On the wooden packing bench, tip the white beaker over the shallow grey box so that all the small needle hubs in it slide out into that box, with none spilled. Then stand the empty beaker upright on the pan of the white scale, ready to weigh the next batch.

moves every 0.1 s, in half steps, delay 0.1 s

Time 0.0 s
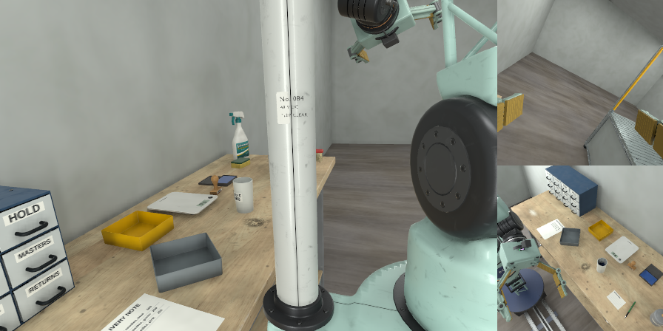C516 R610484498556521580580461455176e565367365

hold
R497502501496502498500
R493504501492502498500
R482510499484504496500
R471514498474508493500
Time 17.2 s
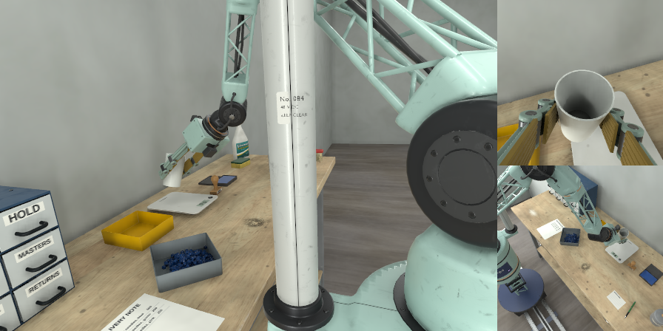C516 R428578522431565532560527575061e512421442

R495540538522512471500
R496546529517510473500
R497548519511508483500
R497550510
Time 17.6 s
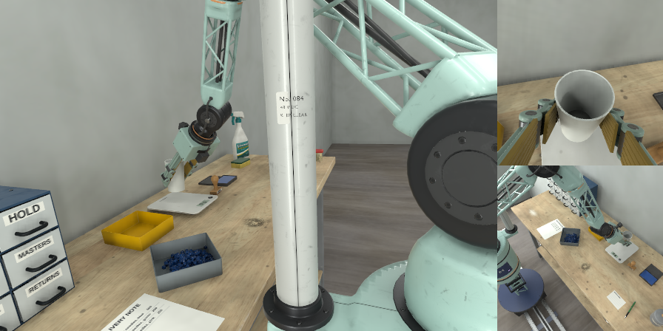C516 R427586531446571545567504574061e503425440

R500546504
R500538500
R502524496
R501514498
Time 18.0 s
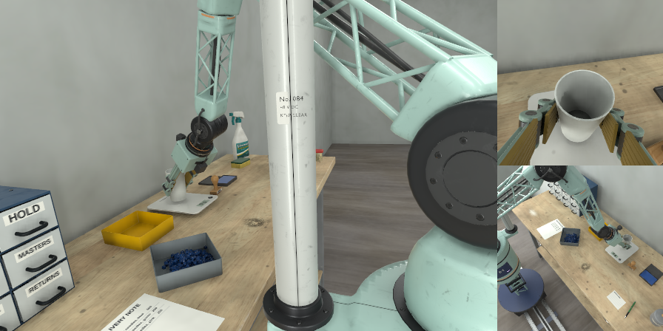C516 R426595532449572548569500573061e498431443

R500506500498500499500
hold
hold
hold
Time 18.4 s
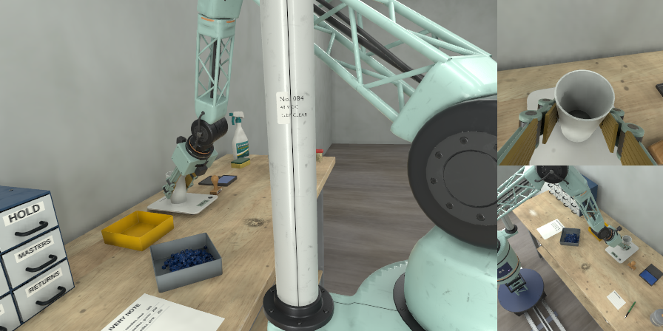C516 R427597532450572548569500573061e498432444

R501502498500500500540
R500502500500500500540
R500502500500500500540
R500502500500500500540
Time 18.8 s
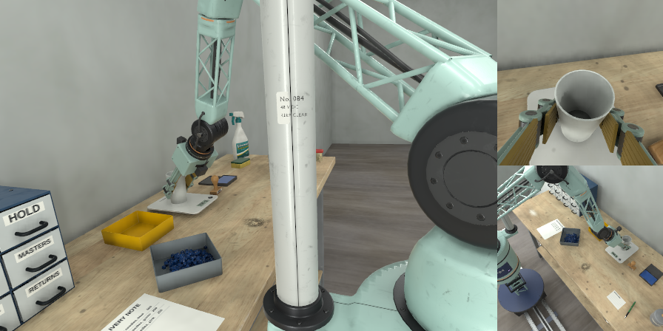C516 R427597532449572548569500573062e498432444

R500500500500500500533
hold
hold
hold
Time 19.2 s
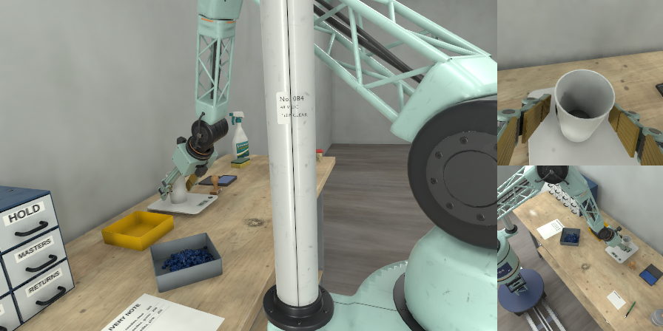C516 R427597532449572548569500573102e498432444

hold
hold
R504494497
R509486491
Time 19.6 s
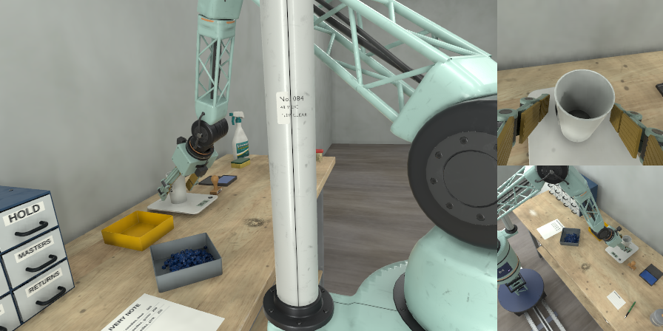C516 R427597532449572548569500573106e498432444

R520468479500500500516
R532450470
R540436464498500499530
R540428463
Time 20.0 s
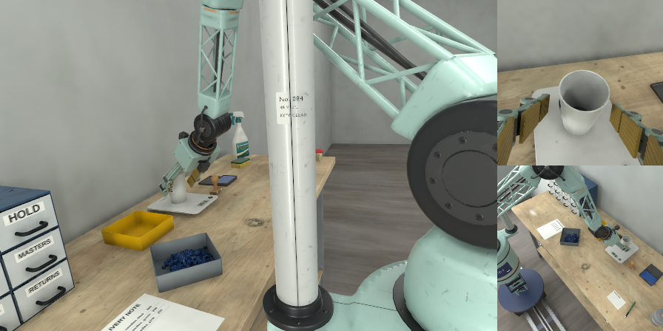C516 R431591528449571548569500572107e501426440

R538426464
R537422465
R532422470
R529422472
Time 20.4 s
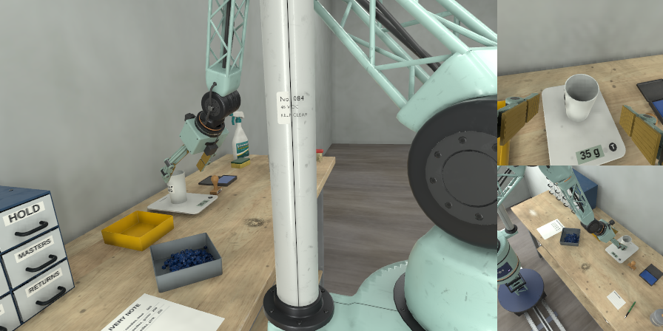C516 R439575520449571549569500572136e510411430

R520432479
R514454487
R507476495
R503490499
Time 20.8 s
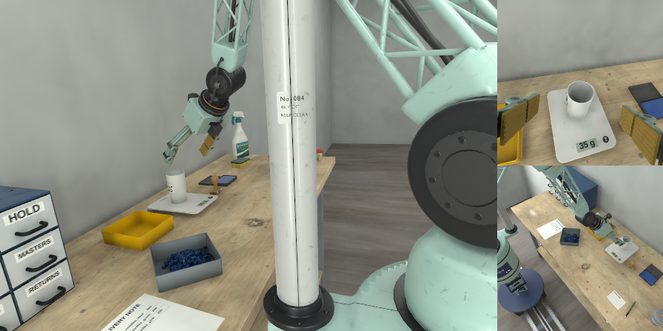C516 R444561516450572548569500572136e517400420

hold
hold
hold
hold
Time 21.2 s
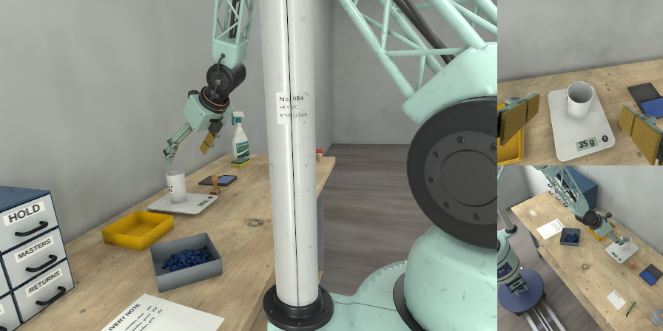C516 R444559515450572548569500572136e517399419

hold
hold
hold
hold
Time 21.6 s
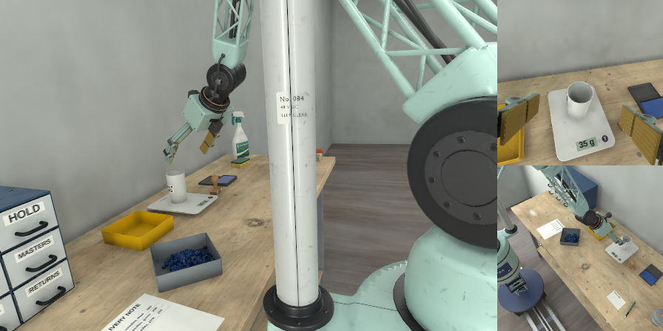C516 R444559515450572548569500573136e517399419

hold
hold
hold
hold
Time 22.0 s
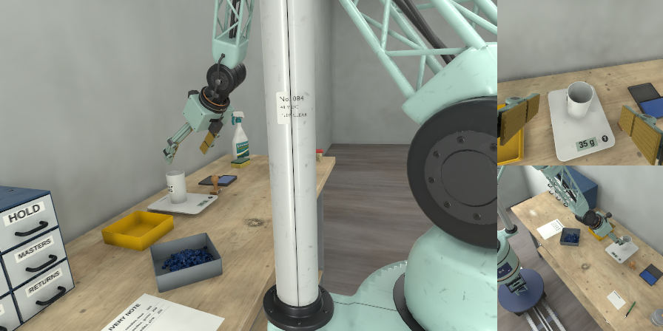C516 R444559515450572548569500573136e517399419

done
